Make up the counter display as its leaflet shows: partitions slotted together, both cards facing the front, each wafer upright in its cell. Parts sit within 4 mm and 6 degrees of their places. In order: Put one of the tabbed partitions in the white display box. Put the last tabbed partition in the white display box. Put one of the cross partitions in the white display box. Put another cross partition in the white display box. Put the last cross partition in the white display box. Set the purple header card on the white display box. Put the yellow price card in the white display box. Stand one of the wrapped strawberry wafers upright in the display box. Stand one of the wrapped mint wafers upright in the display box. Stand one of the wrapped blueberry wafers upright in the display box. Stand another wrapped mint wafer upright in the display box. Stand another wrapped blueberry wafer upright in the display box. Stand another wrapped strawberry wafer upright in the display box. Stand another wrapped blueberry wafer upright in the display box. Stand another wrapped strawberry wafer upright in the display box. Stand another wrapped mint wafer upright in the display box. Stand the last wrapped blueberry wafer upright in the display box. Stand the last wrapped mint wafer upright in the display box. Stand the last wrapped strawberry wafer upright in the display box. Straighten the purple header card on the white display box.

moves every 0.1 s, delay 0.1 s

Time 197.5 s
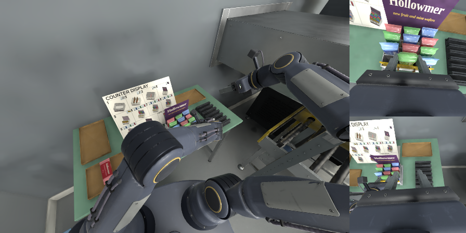C549 R558582364460571558582499557052e575539252 L517640352463570561583496555049e489554274

L500509499499498501500
L499504499
hold
hold
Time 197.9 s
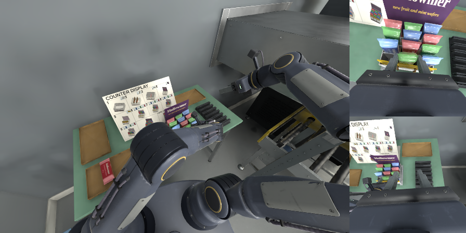C549 R558582364460571558582499557052e575539252 L518643352460571559582498557049e491557276

hold
L499501499500500500510
L499501499500500500503
L499500499
hold
L500493499
